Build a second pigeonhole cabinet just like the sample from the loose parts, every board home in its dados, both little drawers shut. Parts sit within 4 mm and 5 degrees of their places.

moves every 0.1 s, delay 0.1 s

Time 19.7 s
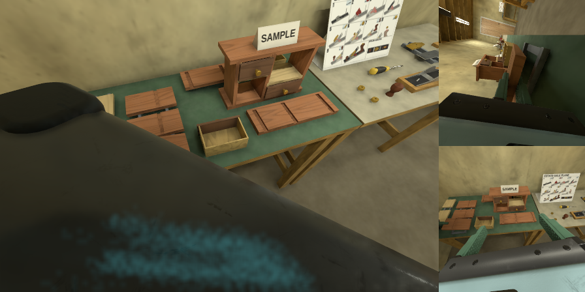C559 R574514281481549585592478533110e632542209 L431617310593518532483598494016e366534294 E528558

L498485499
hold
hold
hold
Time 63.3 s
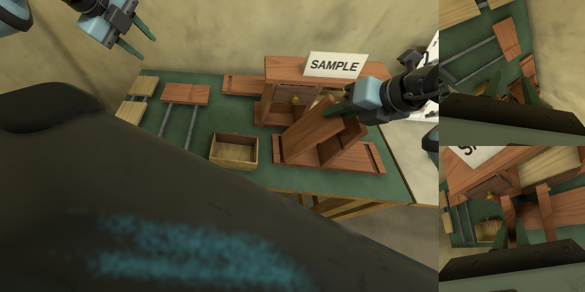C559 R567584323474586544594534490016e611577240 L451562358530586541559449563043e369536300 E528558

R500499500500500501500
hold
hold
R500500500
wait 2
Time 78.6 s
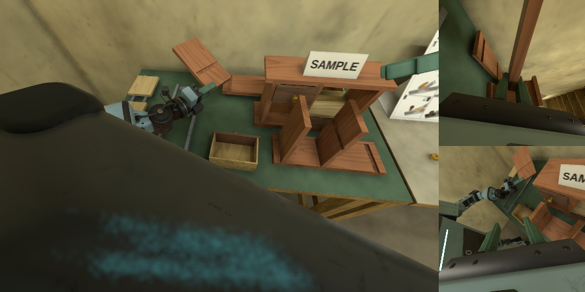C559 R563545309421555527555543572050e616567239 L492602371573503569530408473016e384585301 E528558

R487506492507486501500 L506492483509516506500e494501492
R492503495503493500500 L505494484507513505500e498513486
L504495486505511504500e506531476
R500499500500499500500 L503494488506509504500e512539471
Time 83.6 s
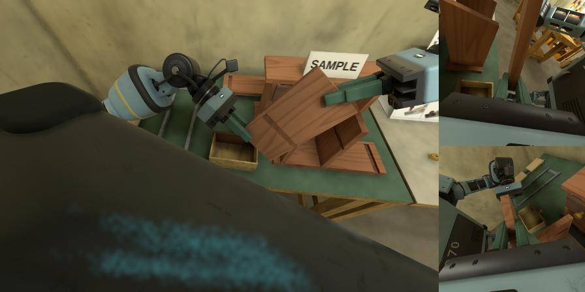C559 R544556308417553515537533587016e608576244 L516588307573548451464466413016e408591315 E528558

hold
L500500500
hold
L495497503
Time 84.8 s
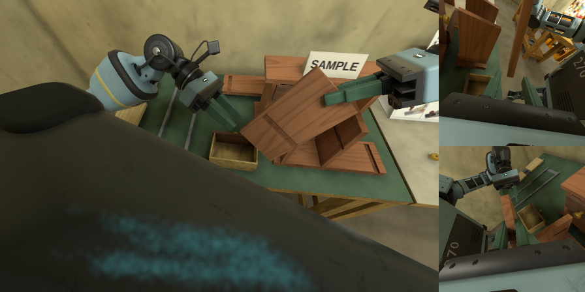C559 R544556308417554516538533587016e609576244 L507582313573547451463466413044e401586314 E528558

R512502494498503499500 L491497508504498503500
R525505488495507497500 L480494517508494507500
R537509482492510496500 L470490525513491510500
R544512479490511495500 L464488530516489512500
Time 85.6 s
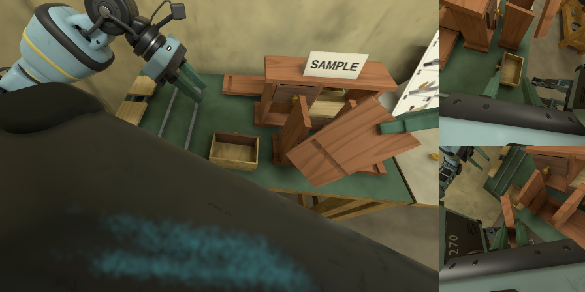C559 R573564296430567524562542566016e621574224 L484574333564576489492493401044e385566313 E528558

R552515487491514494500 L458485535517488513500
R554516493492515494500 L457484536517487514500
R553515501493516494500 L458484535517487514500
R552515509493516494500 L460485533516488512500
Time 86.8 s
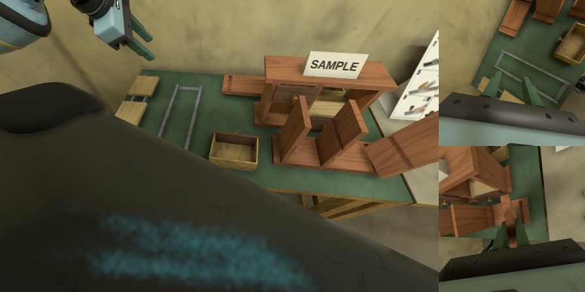C559 R637583312470586542594535497016e626564220 L452562358531586541518537409044e373547305 E528558

R512502511501506499500
hold
R499499501500500500500
hold
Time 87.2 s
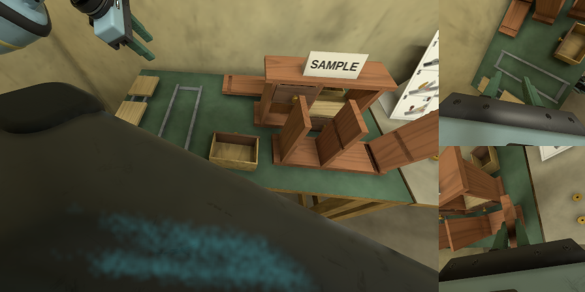C559 R641584315474586544594534490016e625562225 L452562358531586541518537409044e373547305 E528558

hold
hold
R500499500
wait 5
R500499500
hold
hold
R499504500
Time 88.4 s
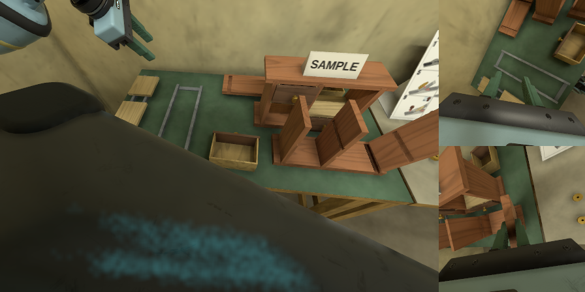C559 R641584316473586544594534490016e625562225 L452562358531586541518537409044e373547305 E528558

R498509501501500500500
R497510500
R498507500
R499504500
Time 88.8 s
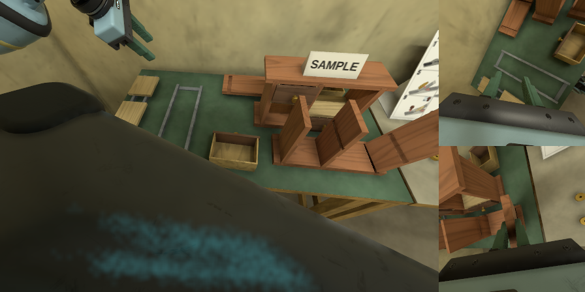C559 R640587316474585545594534490016e625564224 L452562358531586541518537409044e373547305 E528558

hold
R501501499
R503500499
R504500499
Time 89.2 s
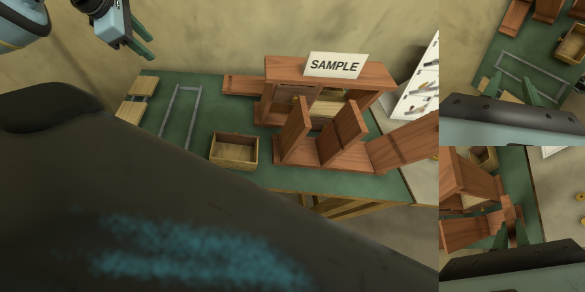C559 R641589316474585545594534490016e625565224 L452562358531586541518537409044e373547305 E528558

R502499500500500499500
R494498501499500493500
R486496501499500488500
R481496501499500485500e501506493
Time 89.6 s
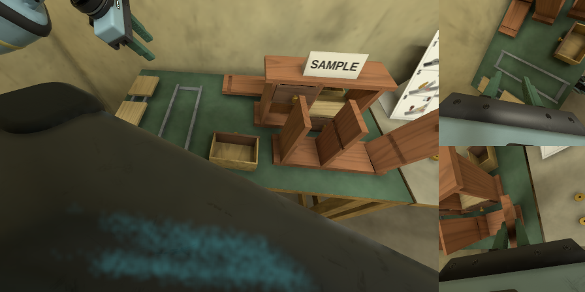C559 R639588316478587544595529490016e625564224 L452562358531586541518537409044e373547305 E528558

R480497501499500485500
R481499501499500487500
R483501501499500488500
R486502502499500490500
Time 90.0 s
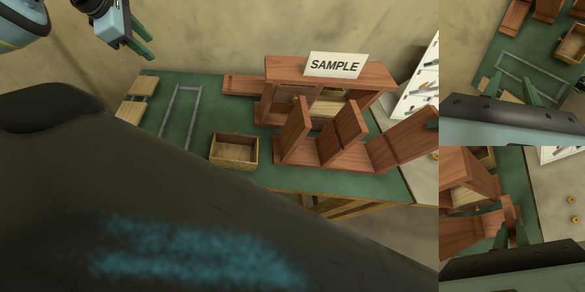C559 R631587316496590543599509490016e626566221 L452562358531586541518537409044e373547305 E528558

R490501503499500493500
R494501502500500496500
R497502502500500498500
R499503501
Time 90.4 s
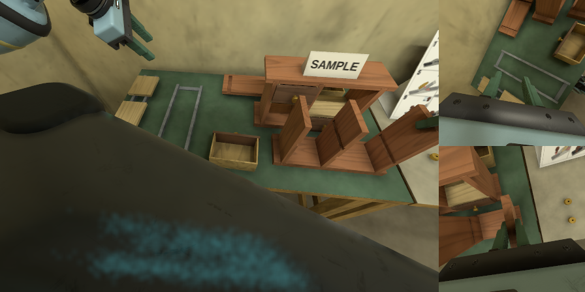C559 R627587317504590543599500490016e625567222 L452562358531586541518537409044e373547305 E528558

R499504500
R500504500
hold
hold
hold
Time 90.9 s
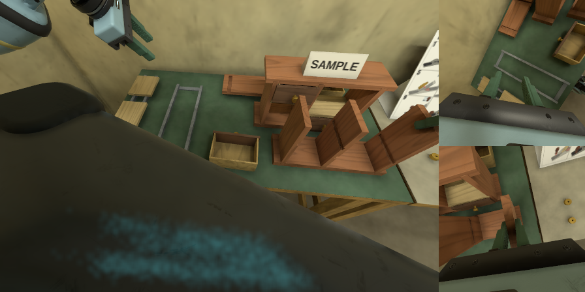C559 R626587317504590543599500490016e625567222 L452562358531586541518537409044e373547305 E528558

hold
R500500500500500500500
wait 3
R500501501500500500520
hold
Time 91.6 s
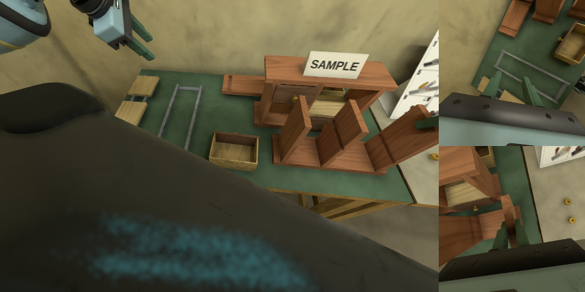C559 R626587317504590543599500490016e625567222 L452562358531586541518537409044e373547305 E528558

hold
R500500500
R500496497
R499487493499500500500
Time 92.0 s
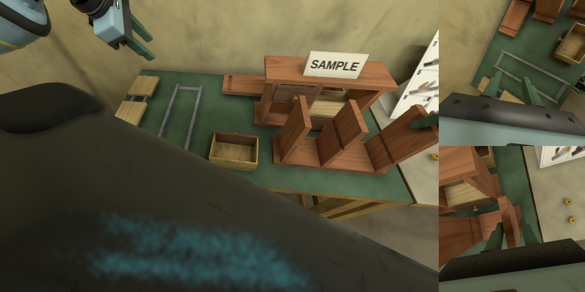C559 R626587317504590543599500490036e625567222 L452562358531586541518537409044e373547305 E528558

R499478489
R498475488
R498479490
R499490495500500500500
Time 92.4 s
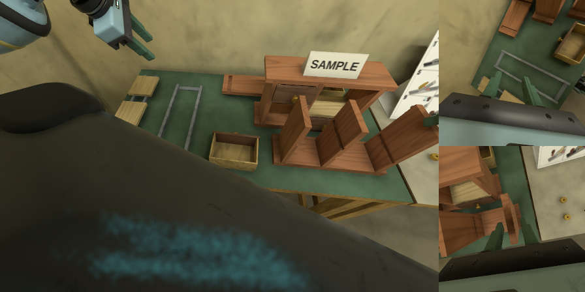C559 R626580313505590543599500489036e626564221 L452562358531586541518537409044e373547305 E528558

hold
hold
hold
hold
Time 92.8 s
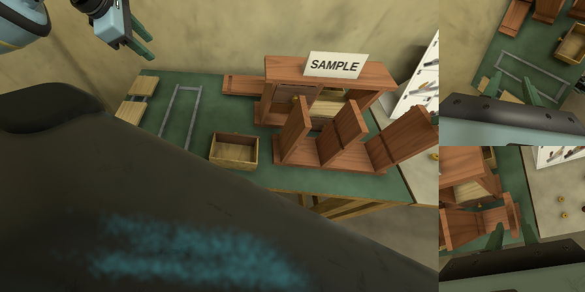C559 R626577312505590543599500489036e627563220 L452562358531586541518537409044e373547305 E528558

hold
L495502512499497494505
L490504525497493488504
L486505535495490482500
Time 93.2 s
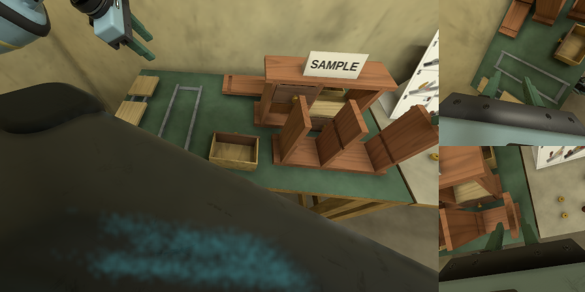C559 R626577312505590543599500489036e627563220 L452563360533585541520536409049e371546303 E528558

L485505540494488477500
R500500500 L487503538493488474500
L491500530493489474503
L496498520493490473500
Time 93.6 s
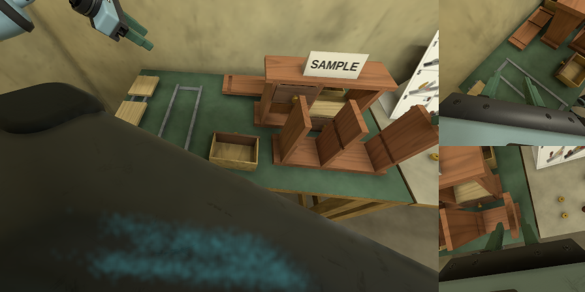C559 R626577312505590543599500489036e627563220 L446565375552575540543517412048e367538297 E528558

L501497512493490473505
L504498505493490474500
L506500500492491474506
L508503497491489475500
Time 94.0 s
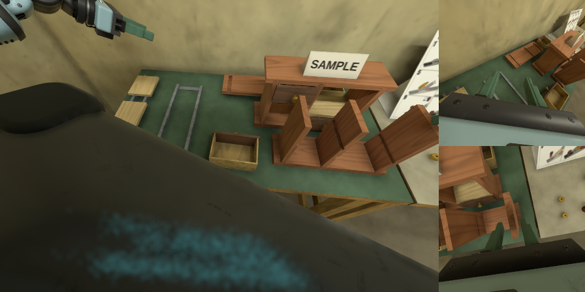C559 R626577312505590543599500489036e627563220 L446564381572555543558488419053e365533293 E528558

L509507498490487476500
L510512499489485477500
L511516502489484480503
L511517504490484484500
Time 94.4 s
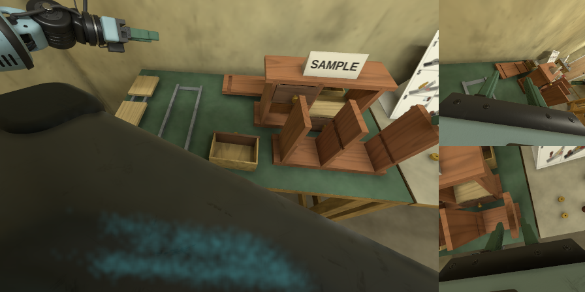C559 R626577312505590543599500489036e627563220 L450567380579534551562455435054e364533290 E528558

L512517505490485486500
L514518506490485487500
L519520508489483486500
L526523509488481485500
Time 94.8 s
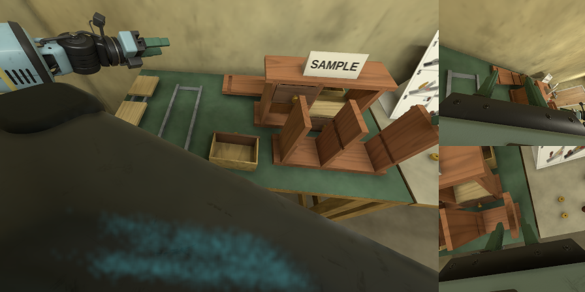C559 R626577312505590543599500489036e627563220 L455575383571526565562433459057e365540293 E528558

L533526509487480484505
L538527507487480485503
L542527504487480486500
L545526501488481486500
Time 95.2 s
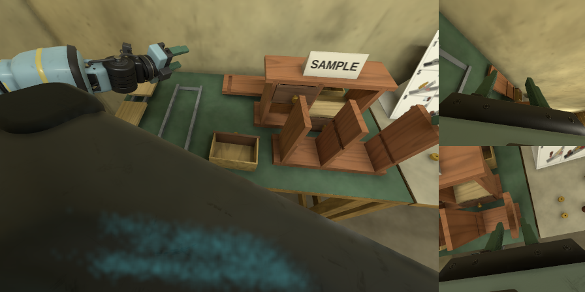C559 R626577312505590543599500489036e627563220 L468585386556525579552415490060e374550306 E528558

L547526498490482487500e548535534
L547526497492483489500
L546526495494484490500
L544529492495485491500
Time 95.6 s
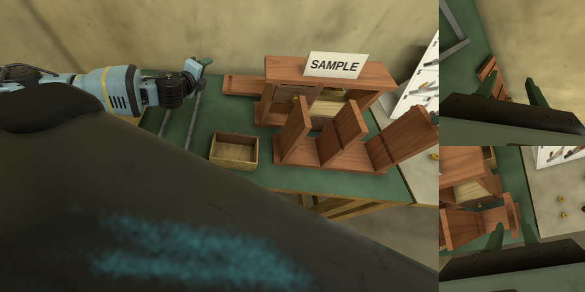C559 R626577312505590543599500489036e627563220 L488597386539528588533407515060e394566320 E528558

L543530490497485491500
L542531489499485491500e560536503
L541533488500486492500
L536530489501487493500
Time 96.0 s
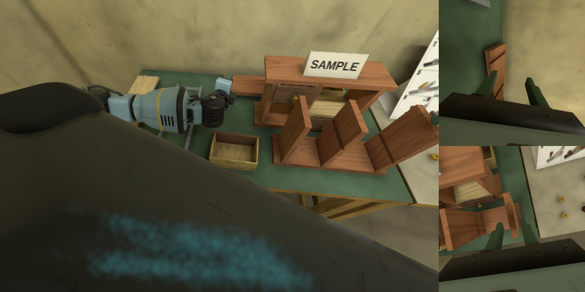C559 R626577312505590543599500489036e627563220 L507610382522529593515405526060e420582324 E528558

L529525489501490494500
L519517492501493496500
L508508497
R500500500 L502503499
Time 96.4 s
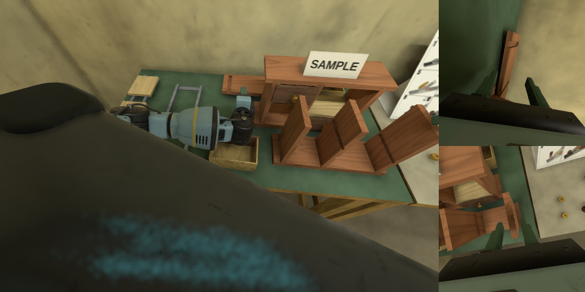C559 R625577312505590543599500489036e627563220 L520620378510526596503403525060e439593320 E528558

hold
hold
hold
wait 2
L500503509499500500500
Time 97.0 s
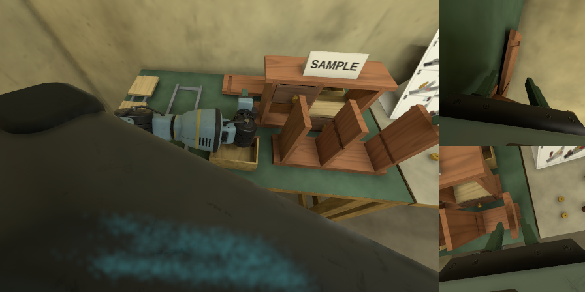C559 R626577312505590543599500489036e627563220 L520621378510526596503403525060e440593320 E528558

L501505517499501500500
L502505519
L502505518
L502504517
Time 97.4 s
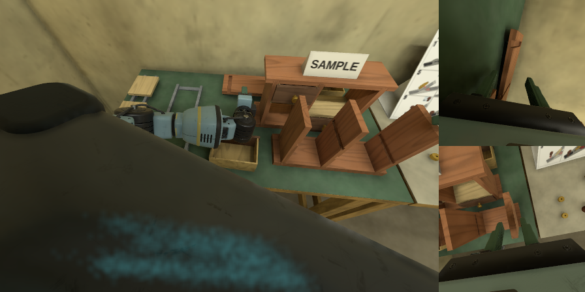C559 R626577312505590543599500489036e627563220 L521623383510526596503404526060e441592320 E528558

L502504517
L502505517
L502505517
L502504517e508494503
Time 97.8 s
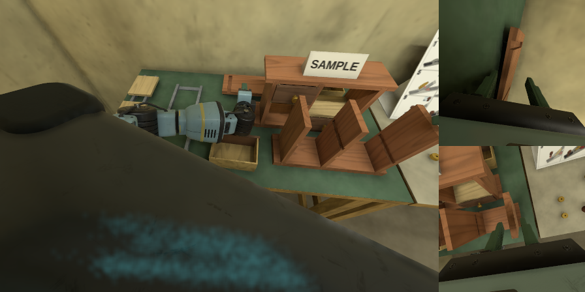C559 R626577312505590543599500489036e627563220 L521625391510526596503404526060e443592321 E528558

L502504516
L501503514
L501502510
L500502507
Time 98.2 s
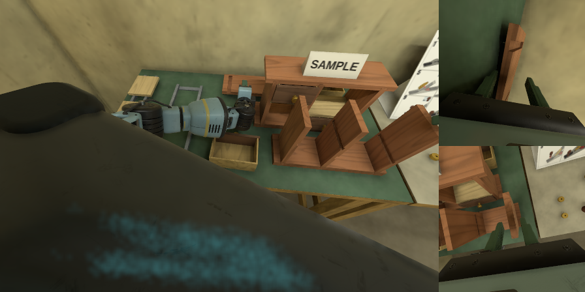C559 R626577312505590543599500489036e627563220 L522626398511526596503404526059e447590322 E528558

L500501504
L500500502502500500500
L500499501503500500500
L500497499503500499500
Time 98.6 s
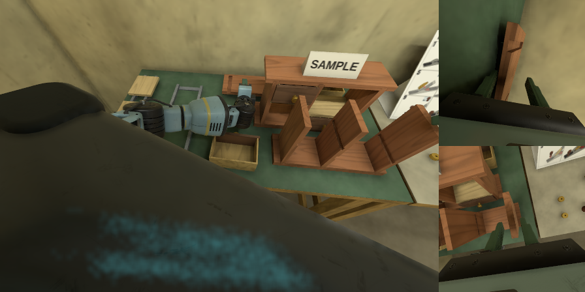C559 R626577312505590543599500489036e627563220 L522626399510526596503403525059e448590322 E528558

L500497499503500499500
L500498499502500500500
hold
hold
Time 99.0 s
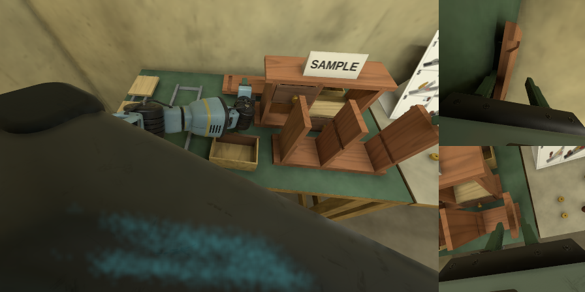C559 R626577312505590543599500489036e627563220 L522625399511522597502402522060e448590322 E528558

L500502500500500500460
L500502500500500500460
L500502500500500500460
L500502499500500500460
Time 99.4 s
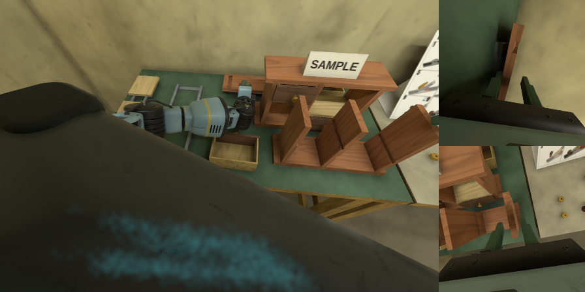C559 R626577312505590543599500489036e627563220 L522625400511521597502402521033e448590322 E528558

hold
hold
L500500499
L500489497
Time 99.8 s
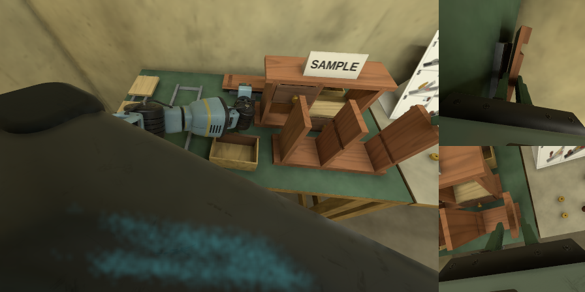C559 R626577312505590543599500489036e627563220 L522625399510522597503402522015e448590322 E528558

L500477495
L500469496
L499473496
L500484497
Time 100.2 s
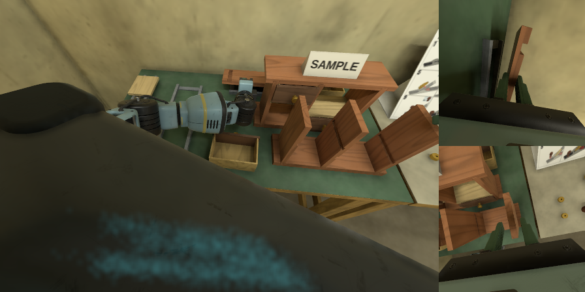C559 R626577312505590543599500489036e627562220 L522617397510522597503403522015e445588323 E528558

L500494500501500499500
hold
hold
L500499499502500498500
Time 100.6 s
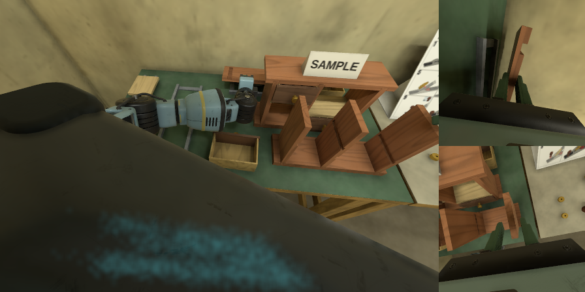C559 R626577312505590543599500489036e627563220 L522614397510522597503403522015e444587324 E528558

hold
hold
hold
L498494500502499494500
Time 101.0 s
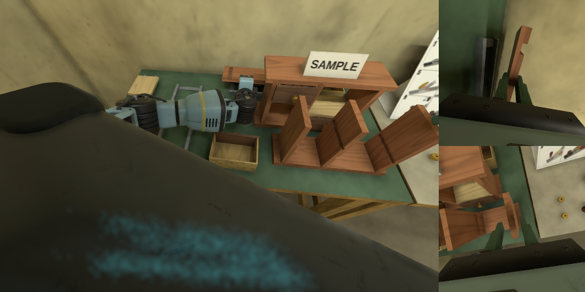C559 R626577312505590543599500489036e627563220 L522614397510521597503402521015e444587324 E528558

L494488500505498490500
L491483500507497486500e491500501
L490481499508497483500
L489479500508497482500
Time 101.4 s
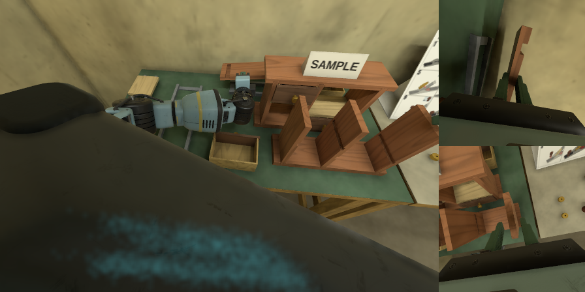C559 R626577312505590543599500489036e627562220 L519609397510513599487402514015e441588324 E528558

L488479499508498483500
L489479498509498483500
L489480498509498482500
L490479498509499482500
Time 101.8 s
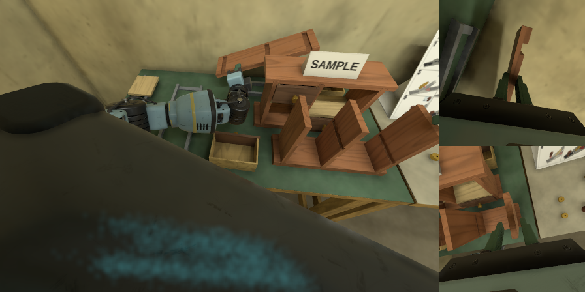C559 R626577312505590543599500489036e627562220 L515600396508498600462408502015e437589323 E528558

L490480497509500482500
L490480496509500482500
L490480496509500482500
L491481496508501483500e495499500
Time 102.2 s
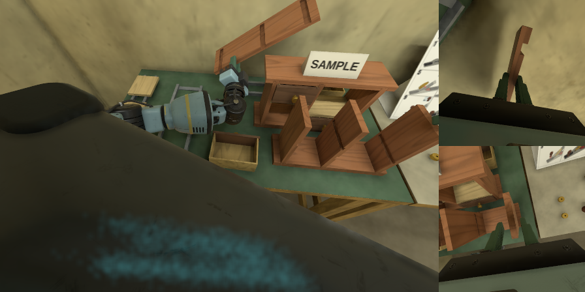C559 R626577312505590543599500489036e627562220 L510591395506484599438422491015e434591321 E528558

L492481495508502483500
L493480494509502483500
L493482493509502483500
L494482492508504482500
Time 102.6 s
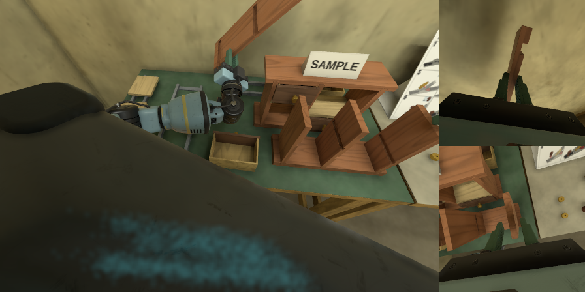C559 R626577312505590543599500489036e627563220 L507583393502470596420442484015e432591321 E528558

L494482492508504483500
L494482491508504483500
L496484490508505483500
L497485489508506483500
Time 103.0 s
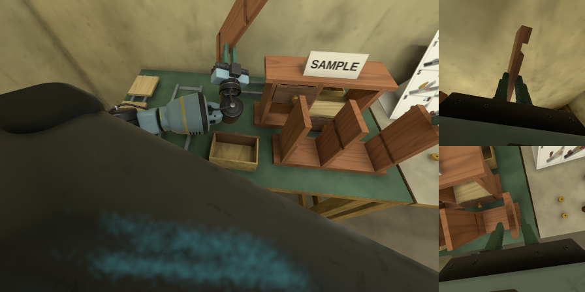C559 R626577312505590543599500489036e627563220 L505576389499459591407467484015e431593320 E528558

L497485489508506484500
L497485488508507484500e498499501
L498485488507508485500
L499486487507508485500
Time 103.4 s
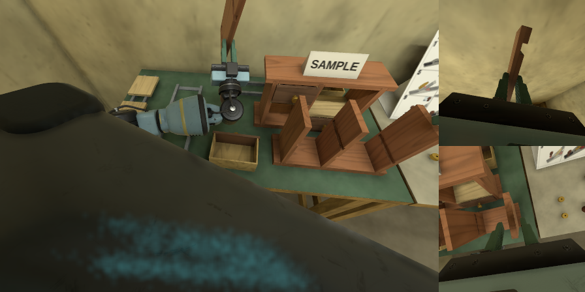C559 R626577312505590543599500489036e627562220 L503570384497449586401492492015e431594319 E528558

L499487487506509485500
L501489486506510485500
L501489485506511485500
L502491485505511486500
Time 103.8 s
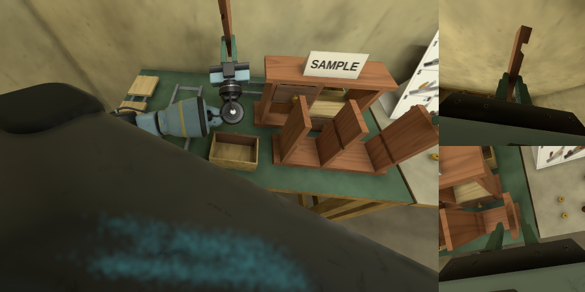C559 R626577312505590543599500489036e627562220 L503564378496442581402516507015e430594318 E528558

L502491486504512487500
L503492485503514488500
L503493485502514489500
L504494486500515489500e492498500
